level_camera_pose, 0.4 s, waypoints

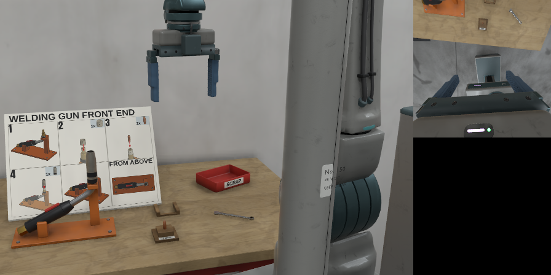R -43 168 885, 0 100 0, 90 0 44, 110. Base. Camera 1373, 0 28 96, 100 -1 0
R489542471500600500590500544110 B500500500

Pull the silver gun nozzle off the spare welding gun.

B510500490
